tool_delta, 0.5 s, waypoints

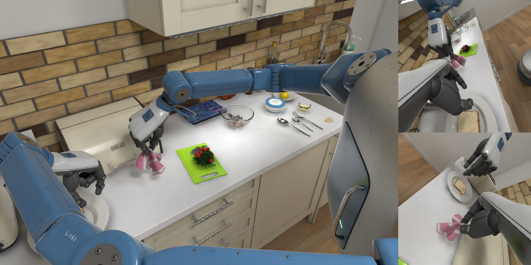R -194 671 848, -8 95 29, -86 8 -50, 0, tips 14 57 177, 23 76 179, 9 64 89, -15 61 79, -31 60 72. L -346 670 620, 0 100 1, -57 1 -82, 20, tips 21 -37 177, 22 -96 178, 9 -62 105, -14 -57 94, -30 -55 85. Camera 1765, -1 58 82, 100 2 0

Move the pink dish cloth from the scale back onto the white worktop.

R542543531498495499501t509519494i504482494m500500500r500500500l501500500 L500500500500500500499t500500500i500500500m500500500r500500500l500499500
